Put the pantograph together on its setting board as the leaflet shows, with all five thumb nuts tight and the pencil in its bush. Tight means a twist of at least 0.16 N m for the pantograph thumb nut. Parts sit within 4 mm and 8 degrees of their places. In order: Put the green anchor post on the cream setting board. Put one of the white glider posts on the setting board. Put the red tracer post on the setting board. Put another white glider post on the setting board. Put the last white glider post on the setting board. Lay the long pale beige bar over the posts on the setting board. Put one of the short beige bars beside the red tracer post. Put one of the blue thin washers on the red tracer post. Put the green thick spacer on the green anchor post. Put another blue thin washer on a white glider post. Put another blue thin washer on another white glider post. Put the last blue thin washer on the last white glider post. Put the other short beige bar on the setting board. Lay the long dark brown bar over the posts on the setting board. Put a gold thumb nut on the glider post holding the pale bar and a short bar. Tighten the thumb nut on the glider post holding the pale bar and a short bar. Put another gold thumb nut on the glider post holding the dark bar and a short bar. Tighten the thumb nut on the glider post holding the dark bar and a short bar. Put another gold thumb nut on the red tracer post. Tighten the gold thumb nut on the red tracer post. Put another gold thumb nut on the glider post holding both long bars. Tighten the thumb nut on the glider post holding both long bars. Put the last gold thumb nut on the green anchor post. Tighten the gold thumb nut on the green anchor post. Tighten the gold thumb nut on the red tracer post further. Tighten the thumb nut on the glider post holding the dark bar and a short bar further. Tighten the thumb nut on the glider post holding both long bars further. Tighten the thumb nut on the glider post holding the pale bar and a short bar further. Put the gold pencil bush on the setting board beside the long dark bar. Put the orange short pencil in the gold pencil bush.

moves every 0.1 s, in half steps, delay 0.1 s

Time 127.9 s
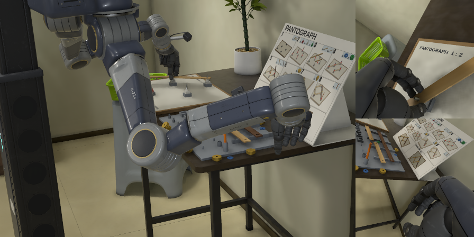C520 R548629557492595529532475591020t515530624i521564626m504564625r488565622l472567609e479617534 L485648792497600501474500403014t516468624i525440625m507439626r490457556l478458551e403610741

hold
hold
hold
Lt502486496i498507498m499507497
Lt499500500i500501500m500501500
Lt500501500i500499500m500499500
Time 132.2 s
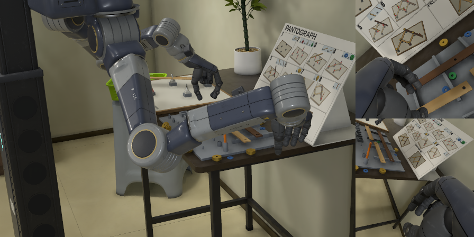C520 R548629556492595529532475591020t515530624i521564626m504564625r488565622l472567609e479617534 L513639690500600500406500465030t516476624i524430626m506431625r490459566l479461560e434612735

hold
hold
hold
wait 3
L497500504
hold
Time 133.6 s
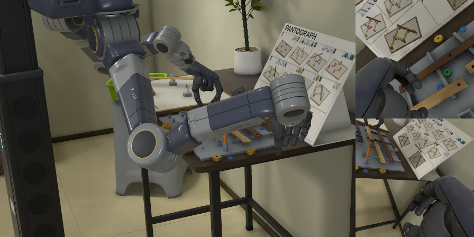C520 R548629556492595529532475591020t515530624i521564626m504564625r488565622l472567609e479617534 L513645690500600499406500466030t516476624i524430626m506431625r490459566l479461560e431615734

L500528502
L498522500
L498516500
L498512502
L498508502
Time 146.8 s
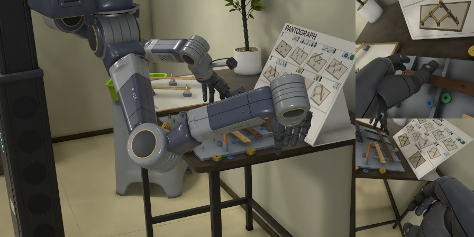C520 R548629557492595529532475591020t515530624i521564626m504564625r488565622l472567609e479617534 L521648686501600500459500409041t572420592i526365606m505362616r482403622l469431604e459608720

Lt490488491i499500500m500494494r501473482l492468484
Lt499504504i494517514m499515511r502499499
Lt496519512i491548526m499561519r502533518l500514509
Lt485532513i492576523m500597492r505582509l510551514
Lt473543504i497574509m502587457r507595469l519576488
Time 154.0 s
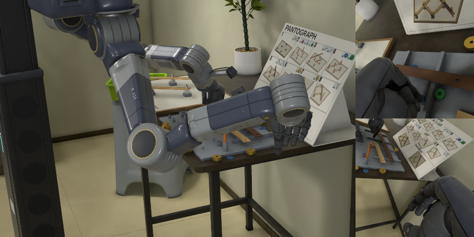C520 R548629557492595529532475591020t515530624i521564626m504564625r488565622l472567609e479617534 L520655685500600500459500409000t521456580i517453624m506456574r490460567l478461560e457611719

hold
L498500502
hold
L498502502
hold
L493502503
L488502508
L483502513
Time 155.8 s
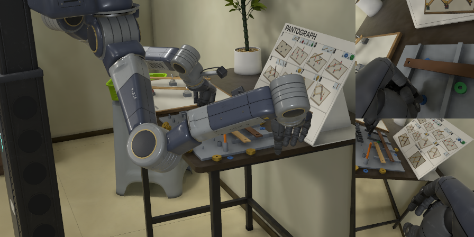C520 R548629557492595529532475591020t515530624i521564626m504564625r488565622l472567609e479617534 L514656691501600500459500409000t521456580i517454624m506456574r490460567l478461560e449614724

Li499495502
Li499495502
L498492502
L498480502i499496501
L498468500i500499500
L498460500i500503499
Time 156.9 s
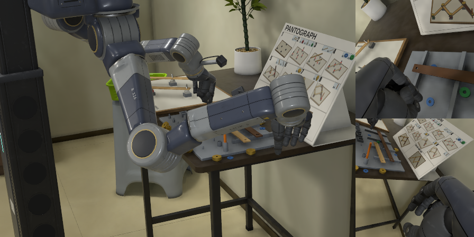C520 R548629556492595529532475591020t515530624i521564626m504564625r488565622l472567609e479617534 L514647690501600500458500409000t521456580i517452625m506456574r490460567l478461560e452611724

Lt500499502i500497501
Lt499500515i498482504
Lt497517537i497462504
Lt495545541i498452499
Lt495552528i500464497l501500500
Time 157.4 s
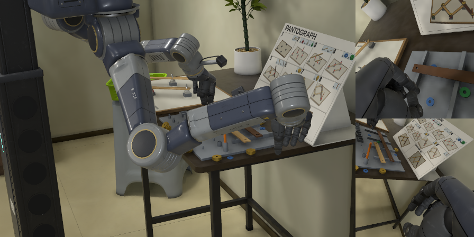C520 R548629557492595529532475591020t515530624i521564626m504564625r488565622l472567609e479617534 L514647691500600500459500409000t520457596i515436628m506456574r490460567l478461560e452611724

Li501475495
L498498502t499520498
hold
hold
hold
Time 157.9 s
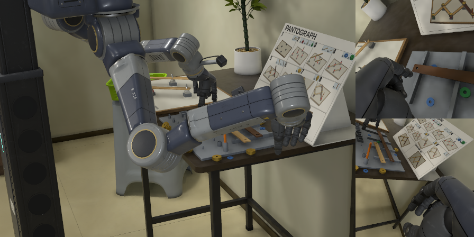C520 R548629557492595529532475591020t515530624i521564626m504564625r488565622l472567609e479617534 L514647691500600500459500409069t515511623i516397625m506456574r490460567l479461560e452611724

hold
L500506502t500492501i500503501
L502512502t500485501i500512501
L500516502t500484498
L498518502t499487492i499510497
L498512500500498498500t500487484i499509489
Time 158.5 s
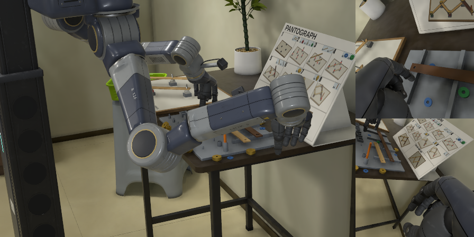C520 R548629557492595529532475591020t515530624i521564626m504564625r488565622l472567609e479617534 L514650691500600500459500409049t515496623i516408626m506456574r490460567l479461560e451612724

Lt501490485i501512482
Lt501488490i501511485
L498498502t501488496i501510492
Lt501492499
Lt500497499i501505499m500500499r500500499l500499499
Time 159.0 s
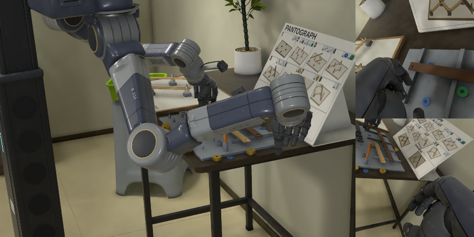C520 R548629557492595529532475591020t515530624i521564626m504564625r488565622l472567609e479617534 L514651691501600500459500409022t517478607i516425608m506456574r490460567l479461560e451613724

Lt500501500i501504500m499500500l500499500
Lt500501500i501504500m499500500
Lm500500501
Lt500498499i500503499m501500500l501500500
L498506502t500498500i499500500e501496504
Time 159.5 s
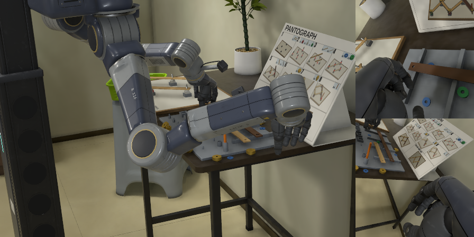C520 R548629557492595529532475591020t515530624i521564626m504564625r488565622l472567609e479617534 L514651691501600500459500409018t517477607i517431608m506456574r490460566l478460560e451613724

L498516500500502500500t500497499i500503499m500500499
L498524500t500499500i500499500m499500500
L496526499i500499500
L496522499502500498500m500500501
L498516500
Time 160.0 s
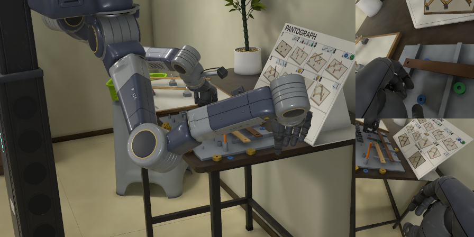C520 R548629557492595529532475591020t515530624i521564626m504564625r488565622l472567609e479617534 L514656691501600500459500409015t517474606i517432607m506456574r490460566l479460560e450614724

L498512502500500500500
L498510502
L498508502
hold
L498502500
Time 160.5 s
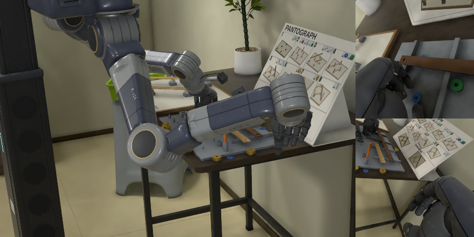C520 R548629557492595529532475591020t515530624i521564626m504564625r488565622l472567609e479617534 L514660691501600501459501409016t517475606i517431607m506456575r490460566l479460560e449615723

hold
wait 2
L498498502
L497500504
hold
L498502502
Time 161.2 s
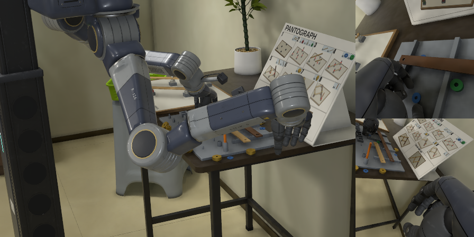C520 R548629557492595529532475591020t515530624i521564626m504564625r488565622l472567609e479617534 L514660691501600501459501409016t517475606i517431607m506456575r490460566l479460560e449615723

hold
L498502502
L498502502
L498502500
hold
Li500500501
L498502502
hold
Lt501500501
L498502500t501495501i500504501
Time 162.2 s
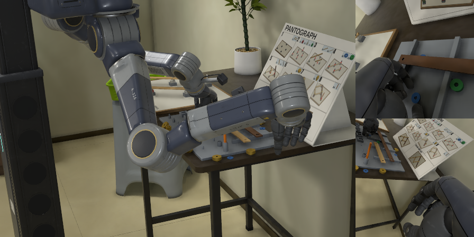C520 R548629556492595529532475591020t515530624i521564626m504564625r488565622l472567609e479617534 L514660691501600501459501409015t517475606i517432607m506456575r490460566l479460560e448616723

hold
Li500505500
Lt500498500i500505500
Li501505500
Lt500498500i501505500
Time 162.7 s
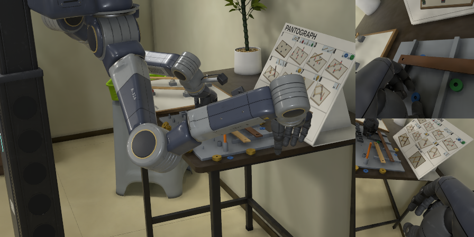C520 R548629556492595529532475591020t515530624i521564626m504564625r488565622l472567609e479617534 L514660691501600501459501409008t517470606i518437608m506456575r490460566l479460560e448615723

Lt500497500i500505500
L498496502t500497500i500504500
L498490502i500502500
L498480502t500499499i500502499m500500499
L498464500t501497498i501503498m500500497r500500497l500500497
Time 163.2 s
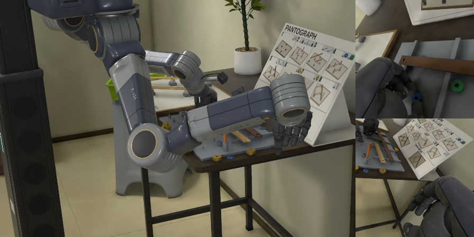C520 R548629557492595529532475591020t515530624i521564626m504564625r488565622l472567609e479617534 L514659691501600501459501409004t517468607i518441608m506456575r490460566l479460560e448615723

L495446505t501499498i501502498
L487428516500496500500t500497499i500503499m500500497r500500497e514474515
L475428536502492502500m500500497r500499498l500500498e506458534
L458450561504492503500i500504499m500500497r500499498e479454555
L444474581504492503500e447466563
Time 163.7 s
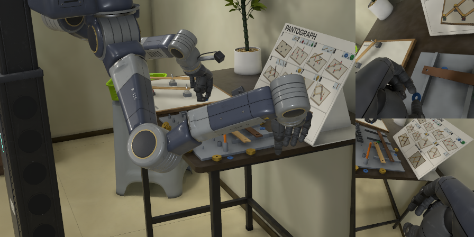C520 R548629556492595529532475591020t515530624i521564626m504564625r488565622l472567609e479617534 L512645695501600501461501408004t518468607i518441608m506456571r490460562l479460556e450609727

L437490588501492504500e426484557
L437496588501492504500e415492549
L439498588501492504500t500497498i501504498m500500499r500499499l500499499e413492541
L441498589502492502500e410488534
L438500590504492503500t500496498m500500498r500499498l500499498e405488529
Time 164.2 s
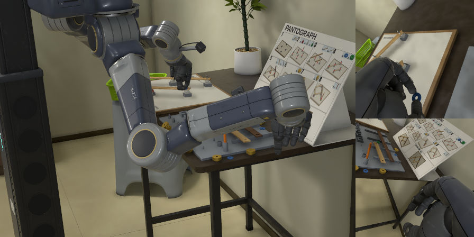C520 R548629557492595529532475591020t515530624i521564626m504564625r488565622l472567609e479617534 L494641720497600503469502405004t517468607i518442608m506456568r490459561l478460555e430604742

L438500590504492503500i501505497m500499498e405486521
L439498588502492502500m500499498r500499498e406484513
L437498586501492504500m500499498l501500499e409480507
L437500586501490504500e413480500
L441502585502492502500e420482493
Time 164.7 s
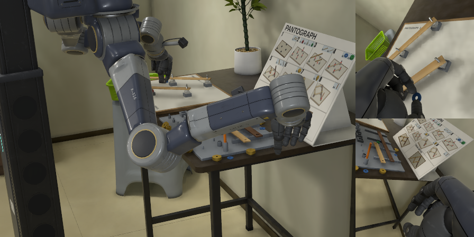C520 R548628557492595529532475591020t515530624i521564626m504564625r488565622l472567609e479617534 L478641745494600505476503403004t517468607i519442608m506455565r490458558l479459553e404600747

L446502579504492503500e428482493
L453504568e445486490
L466508551502496502500e461494491
L478512532502496500500e477498494
L489516516
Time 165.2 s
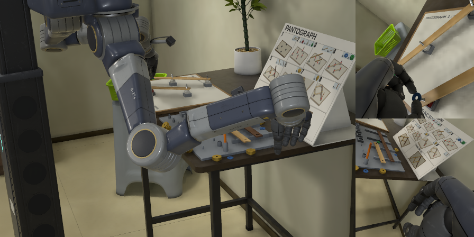C520 R548629557492595529532475591020t515530624i521564626m504564625r488565622l472567609e479617534 L466643763491599506482504402004t517468607i519442608m506455565r490458558l479459553e386596745

L495514505
L498508500
hold
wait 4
L498500498
hold
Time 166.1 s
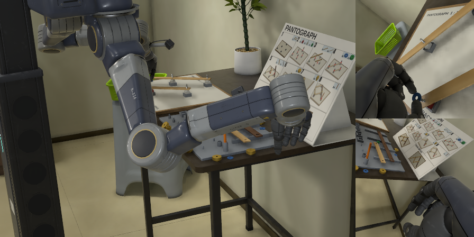C520 R548629557492595529532475591020t515530624i521564626m504564625r488565622l472567609e479617534 L465645764492599506482505402004t517468607i519441608m506455565r490458558l479459553e385597744

hold
hold
L498500500498500500500
L496504501494500497500
L495508503493500495500
L496508501
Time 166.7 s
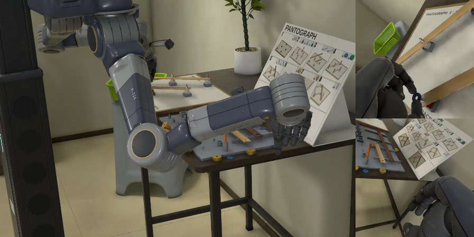C520 R548629557492595529532475591020t515530624i521564626m504564625r488565622l472567609e479617534 L465646764492600504482503402004t517468607i519441608m506455565r490458558l479459553e384597743

L498506500
L498504500
L498504500
L498506500
L498506500
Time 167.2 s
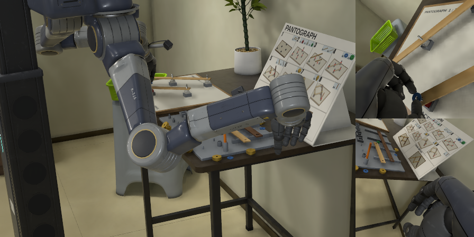C520 R548629557492595529532475591020t515530624i521564626m504564625r488565622l472567609e479617534 L464648764494600503482501402004t517468607i519441608m506455565r490458558l479459553e383598742

L498506500
L500504500
L498504500
L498506500
L498506502
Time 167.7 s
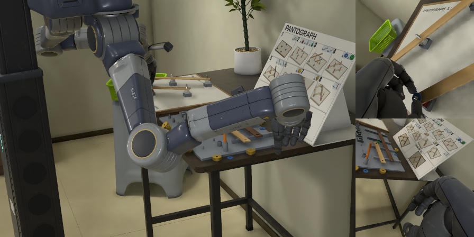C520 R548629557492595529532475591020t515530624i521564626m504564625r488565622l472567609e479617534 L465649764494600502482501402004t517468607i519441608m506455565r490458558l479459553e383599742

hold
L498502500
hold
hold
hold
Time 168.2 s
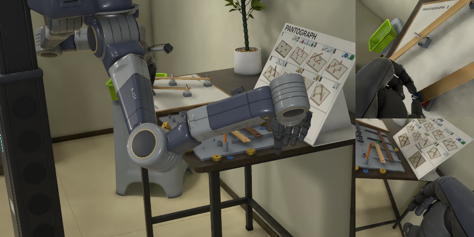C520 R548629557492595529532475591020t515530624i521564626m504564625r488565622l472567609e479617534 L464651764494600503482501402004t517468607i519441608m506455565r490458558l479459553e383600742

Lt500498499i500503499
Lt500499500i500501500
Lt500501500i500499500
Lt500503501i500497500
Lt500505501i500495500
Lt500507499i499490499m500501503r500500502l500501502
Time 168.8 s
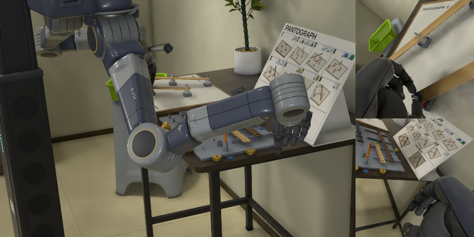C520 R548629557492595529532475591020t515530624i521564626m504564625r488565622l472567609e479617534 L464651764494600503482501402006t517469607i518441608m506455565r490458558l479459553e383600742

Li499492499m500501505l500500503
Lt500502499m500501507r500503504l500501503
Lm500500506r500502504l500500503
Lm500500504r500501504
Lr500499503l500500502
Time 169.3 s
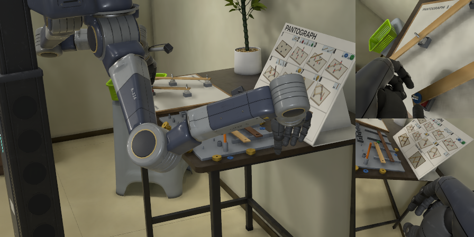C520 R548629557492595529532475591020t515530624i521564626m504564625r488565622l472567609e479617534 L464651764494600503482501402016t517475607i517431608m506456573r490460563l479460557e383599742

Lm500500501r500500502l500500502
Lr500500502
Lt500500499i500501500
Ll500501501
L501488496
L508464491
L525454474502502498500l501500500e531484520
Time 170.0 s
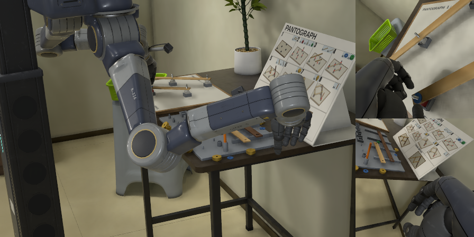C520 R548629557492595529532475591020t515530624i521564626m504564625r488565622l472567609e479617534 L465650764494600502482501402016t517475606i517432607m506456574r490460566l478461560e383599742

L548466450502506498500e559492523
L567484433502508498500e581508521
L575496427503508496500e593516513
L577502427503508496500e596516508
L574502428503508496500e598514500
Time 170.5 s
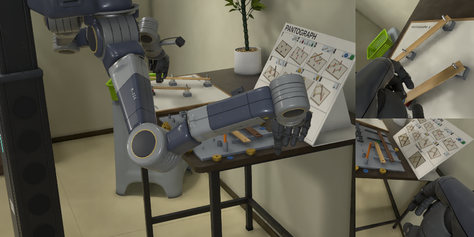C520 R548629557492595529532475591020t515530624i521564626m504564625r488565622l472567609e479617534 L479643750496600505477504403016t517475606i517432607m506456574r490460566l479461560e399599747

L573504426503508496500e599512492
L573504424503508496500e598510486
L575504425503510496500e600508478
L575504427503510496500e597506471
L574502428501508496500e592502466
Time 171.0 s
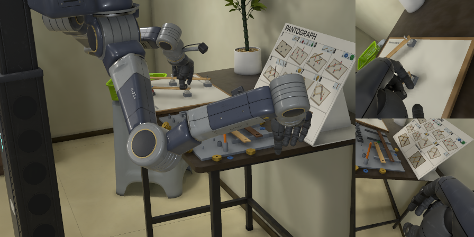C520 R548629557492595529532475591020t515530624i521564626m504564625r488565622l472567609e479617534 L500644730499600508470507405016t517475606i517432607m506456574r490460566l479461560e427602744

L574502428501508494500e587500461
L574502428503508494500e586496455
L574502428503510494500e581494450
L567504435501508496500e568494452
L553506447501506496500e552496459
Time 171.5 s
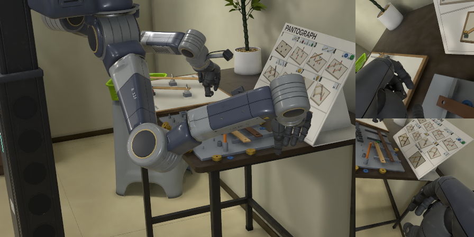C520 R548629557492595529532475591020t515530624i521564626m504564625r488565622l472567609e479617534 L519645712503599510464510407016t517475606i517432607m506456574r490460566l479461560e451602733

L538510462501506496500e535498468
L522514480
L510514492
L501508496
hold
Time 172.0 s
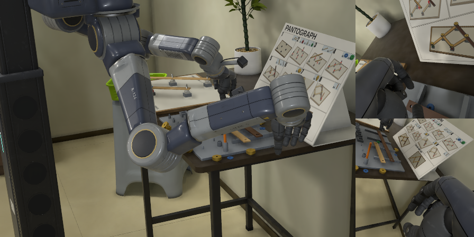C520 R548629557492595529532475591020t515530624i521564626m504564625r488565622l472567609e479617534 L531648701505599511459512409016t517475606i517432607m506456574r490460566l479461560e459602725

hold
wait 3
L497498504
hold
hold
hold
